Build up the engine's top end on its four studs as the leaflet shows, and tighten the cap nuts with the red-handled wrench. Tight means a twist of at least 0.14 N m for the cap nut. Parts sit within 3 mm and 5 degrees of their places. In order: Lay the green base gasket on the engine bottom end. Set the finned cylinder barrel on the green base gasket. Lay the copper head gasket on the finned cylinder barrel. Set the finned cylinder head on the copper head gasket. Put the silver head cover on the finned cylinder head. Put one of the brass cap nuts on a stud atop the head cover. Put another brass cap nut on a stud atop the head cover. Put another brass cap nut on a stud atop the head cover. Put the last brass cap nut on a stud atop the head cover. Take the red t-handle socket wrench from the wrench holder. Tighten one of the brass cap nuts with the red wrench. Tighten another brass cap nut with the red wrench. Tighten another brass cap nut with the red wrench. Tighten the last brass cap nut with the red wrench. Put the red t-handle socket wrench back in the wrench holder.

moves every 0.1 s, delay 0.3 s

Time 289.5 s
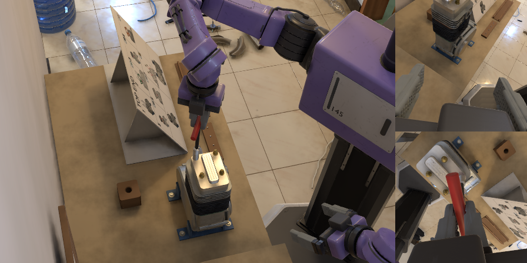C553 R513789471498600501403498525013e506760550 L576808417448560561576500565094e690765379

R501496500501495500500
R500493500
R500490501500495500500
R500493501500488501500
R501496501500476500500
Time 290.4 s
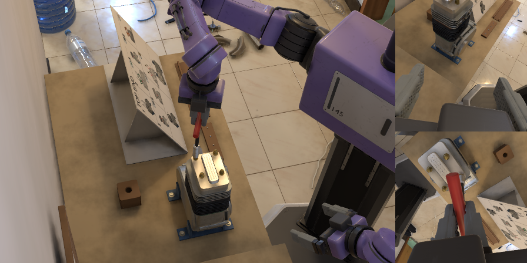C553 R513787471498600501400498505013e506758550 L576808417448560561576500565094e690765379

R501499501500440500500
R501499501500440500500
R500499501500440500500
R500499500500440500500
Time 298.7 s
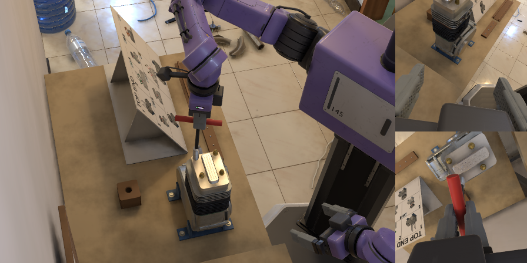C553 R514789470499600498495498400014e507756551 L576808417448560561576500565094e690765379

R499482500
R499481500
R500486500
hold
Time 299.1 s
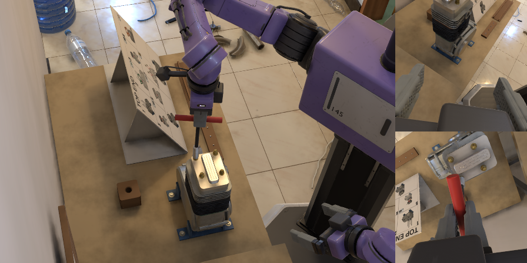C553 R514786470500600498498498400013e507755551 L576808417448560561576500565094e690765379

hold
R500499500
hold
hold
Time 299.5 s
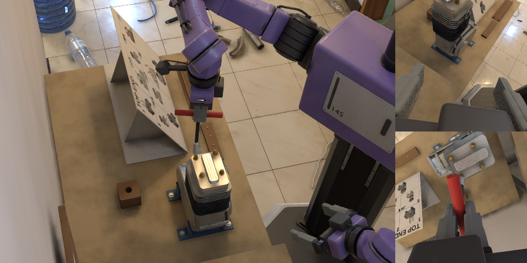C553 R514783470500600498498498400013e507754550 L576808417448560561576500565094e690765379

R501499496500492500500
R502499492500484500500
R503499484500478500500
R503499476500477500500
R504500470500476500500
R505500467499476500500
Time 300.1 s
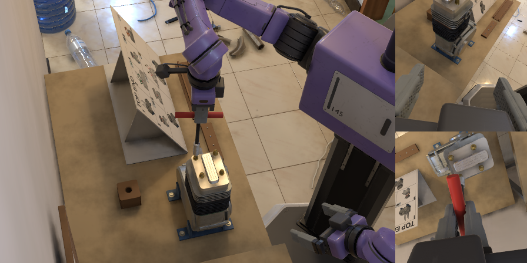C553 R514783468500600498512498401013e507752548 L576808417448560561576500565094e690765379

R505500473499476500500
R504499481499474500500
R501500490499463500500
R501500496499449500500e499498496
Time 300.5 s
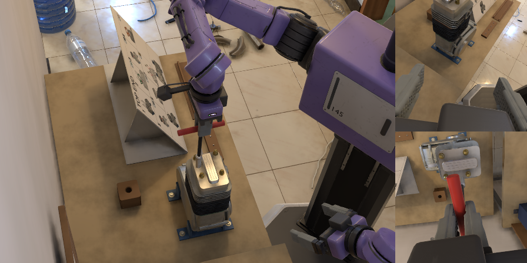C553 R516783457501600498539498408013e506748539 L576808417448560561576500565094e690765379

R500500499499439500500
R500500500500435500500
R500500500500434500500
R500499500500434500500
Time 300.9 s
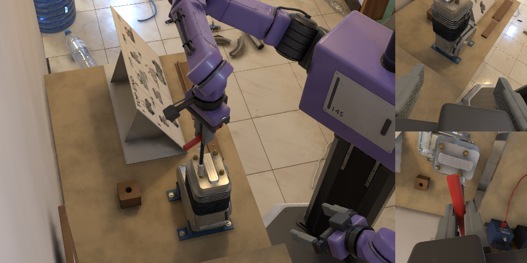C553 R517783455502600498580497440013e506747537 L576807417448560561576500565094e690765379

R500499500500434500500
R501499501500434500500
R501499501500433500500
R501499500500433500500
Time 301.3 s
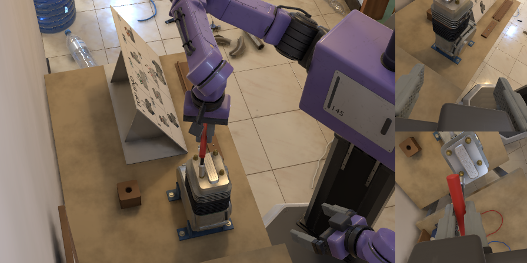C553 R518783455503600500599497512013e507745537 L576808417448560561576500565094e690765379

R500499500500433500500
R500499500500434500500e501499500
R500499500500434500500
R500499500500433500500
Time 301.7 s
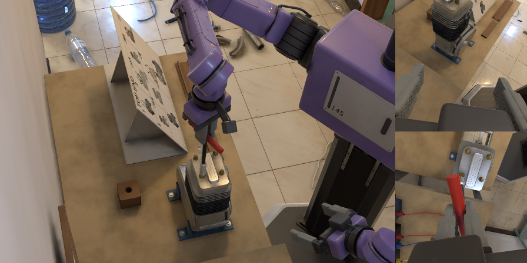C553 R518783456502600502562498579013e508743538 L576808417448560561576500565094e690765379

R500499500500433500500
R501500500500435500500
R501502500500447500500
R501503500500461500500
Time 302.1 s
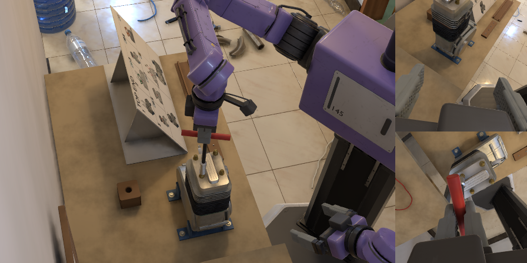C553 R517783457500600502489498599013e508743538 L576808417448560561576500565094e690765379

R500504500501471500500
R500504500501476500500
R501502500500484500500
R501501500
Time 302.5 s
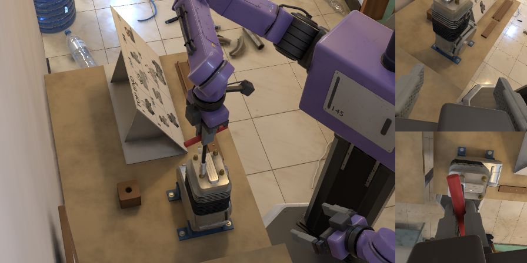C553 R517784457499600502440498580013e509742538 L576808417448560561576500565094e690765379

R501500501500497500500
hold
hold
hold
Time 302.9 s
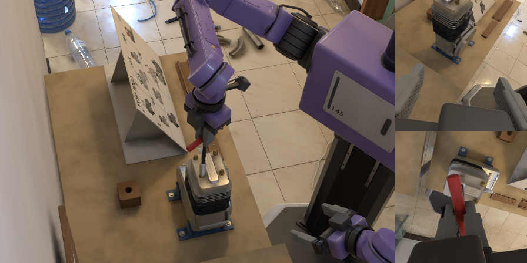C553 R517785457499600502429497570013e509742538 L576808417448560561576500565094e690765379

R500500500
R500501499
R500502499
R500503499
R500504500
R500504500
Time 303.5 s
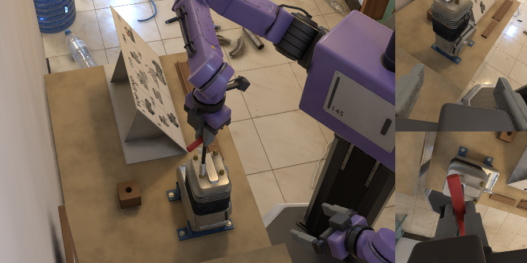C553 R517785457499600503429497570013e509742538 L576808417448560561576500565094e690765379

R500504500
R500504500
hold
hold
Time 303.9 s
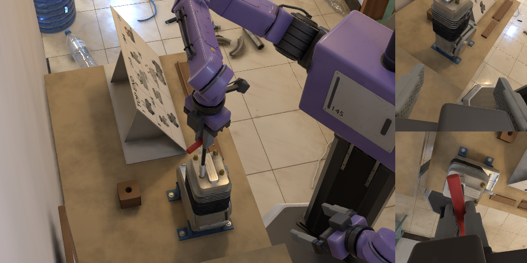C553 R517787457499600503429497570013e508742538 L576808417448560561576500565094e690765379

hold
hold
R501500501500511500500
R501500501500524500500
R501500502500542500500
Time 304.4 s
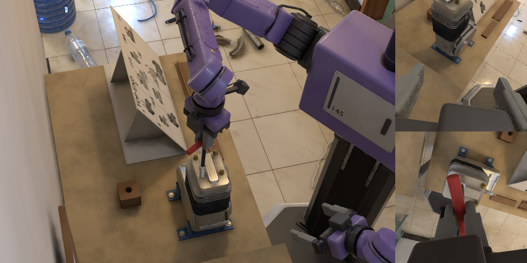C553 R517787457499600503429497570013e508743538 L576808417448560561576500565094e690765379

R502500502500555500500
R502500503500563499500e497508502
R502500503500567499500
R501500503500568499500
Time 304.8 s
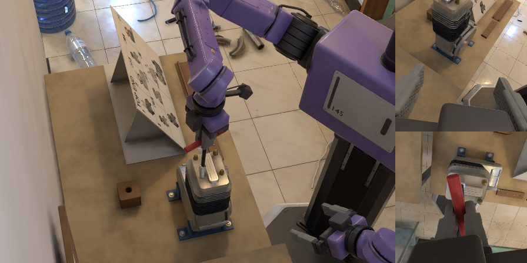C553 R517788457499600503454497589013e508743539 L576808417448560561576500565094e690765379

R501500502500568500500
R501500502500568500500
R501500501500568500500
R501500501500568500500
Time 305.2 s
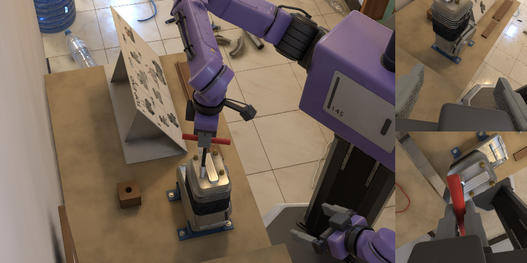C553 R518788458501600502529497596013e507746539 L576808417448560561576500565094e690765379

R501500501500568500500
R501500501500568500500e497507499
R501500501500568500500
R501500500501568500500
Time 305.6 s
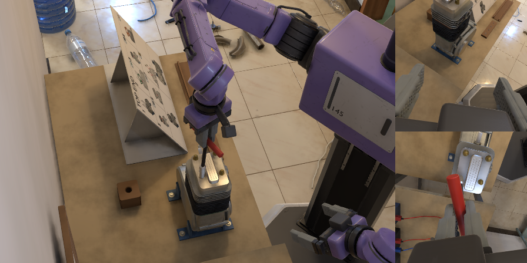C553 R519788457503600501588497547013e507747539 L576808417448560561576500565094e690765379

R501499500501568500500
R501499500501569500500
R501499501501569500500
R501499501500568500500
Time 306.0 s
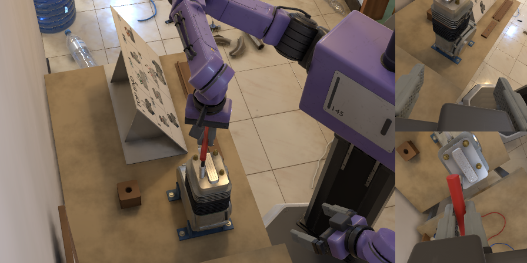C553 R519788456502600498595497470013e506749539 L576808417448560561576500565094e690765379

R501499500500568500500
R501500500501568500500
R500500499501568500500e497507496
R500500499501568500500
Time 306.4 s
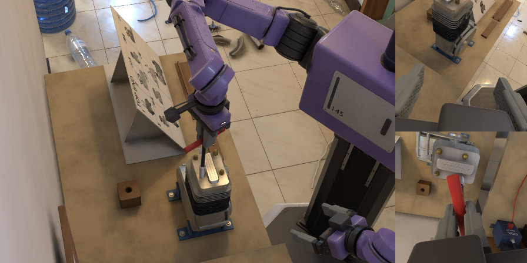C553 R518788456500600497545497411013e505750539 L576808417448560561576500565094e690765379

R500500499500568500500
R500500499500568500500
R499500499500568500500
R499500500500568500500
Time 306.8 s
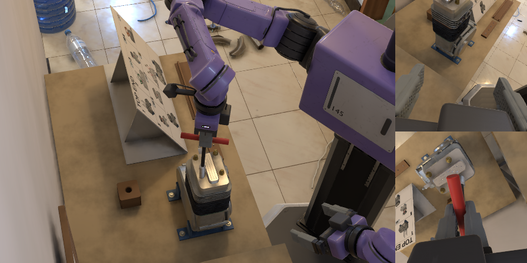C553 R517788456499600499468498405013e505752537 L576808417448560561576500565094e690765379

R500500500501566500500
R500500501501557500500
R500499501501544500500
R500498501
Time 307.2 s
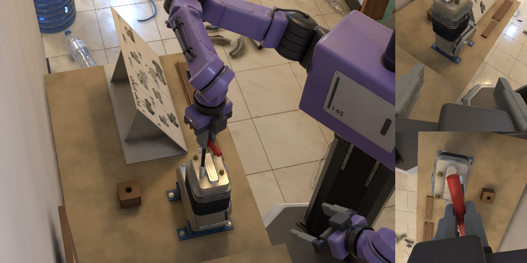C553 R517788456498600500410498457013e504754537 L576808417448560561576500565094e690765379

R500496501500509500500
R500494501500500500500
R500492501
hold
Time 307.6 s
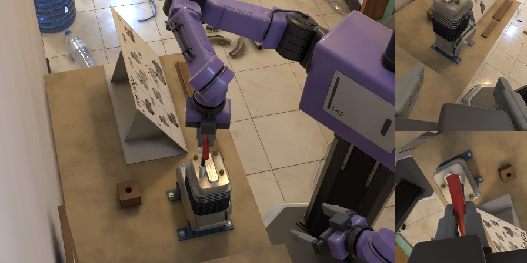C553 R517788457498600501400498503013e504755536 L576808417448560561576500565094e690765379

hold
hold
R500499500500500501500
hold
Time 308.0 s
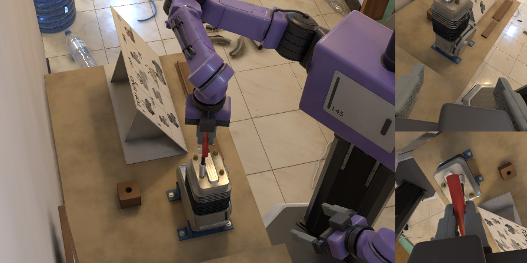C553 R517786457498600501400498502013e504754536 L576808417448560561576500565094e690765379

hold
hold
R501500500500489500500
R501500500500476500500
R502499500500459500500
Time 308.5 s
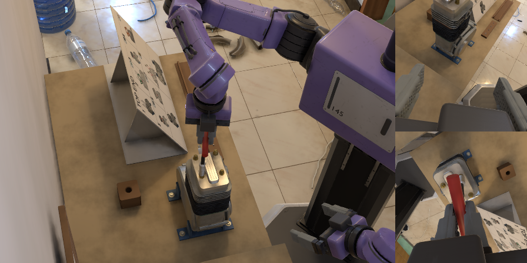C553 R517786457497600501400497502013e504754536 L576808417448560561576500565094e690765379

R502499500500447500500
R501499500500440500500e501497501
R501500501500437500500
R500500501500436500500
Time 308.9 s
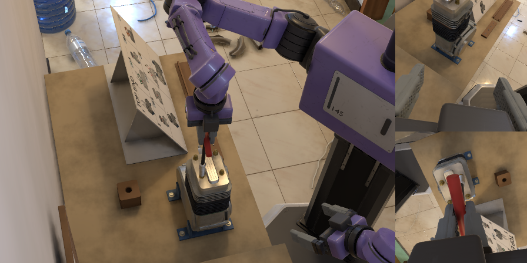C553 R517786457497600500404498472013e504753537 L576808417448560561576500565094e690765379

R500499501500435500500
R501499501500435500500
R501498501500435500500
R500499501500435500500
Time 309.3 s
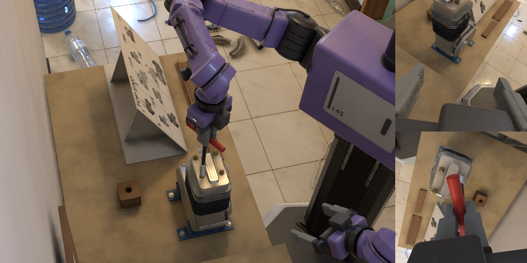C553 R517786456498600499448498415013e505751537 L576808417448560561576500565094e690765379

R500499501500435500500
R499500501500436500500
R499499501500436500500
R499499501500435500500
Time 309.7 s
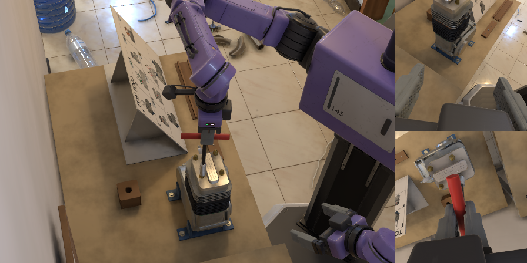C553 R518786456500600498521498402013e506749538 L576808417448560561576500565094e690765379

R499499500500435500500e501498501
R499499500500435500500
R499500500500435500500
R499500499500435500500
